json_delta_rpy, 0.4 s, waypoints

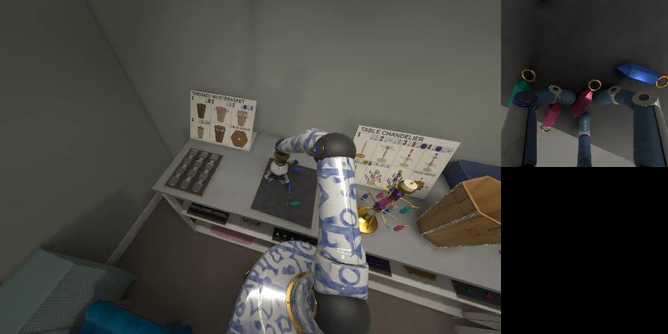R 552 218 828, 0 0 -100, -100 -9 0, 32, tips 0 -24 133, 21 12 133, -21 12 133. Base. Head 20 52. Camera 10 177 1607, 58 21 -79, 34 -94 0

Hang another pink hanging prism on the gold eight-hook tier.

{"arm": {"position": {"x": -0.1, "y": 0.2, "z": -1.1}, "grip": 0.18, "thumb": {"thumb_x": 0.0, "thumb_y": 1.5, "thumb_z": -0.9}, "index": {"index_x": -4.8, "index_y": -2.6, "index_z": -0.9}, "middle": {"middle_x": 3.3, "middle_y": -1.4, "middle_z": 0.0}}, "base": {"forward": 0.0, "left": 0.1, "turn_left": 0.0}}
